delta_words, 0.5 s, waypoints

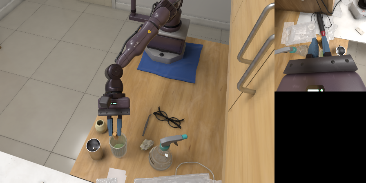R -56 586 278, 4 58 -81, -100 0 -5, 15. Camera 845, 2 81 59, 100 -2 0

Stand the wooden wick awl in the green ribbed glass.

R left 1 down 62 away 13 close 15
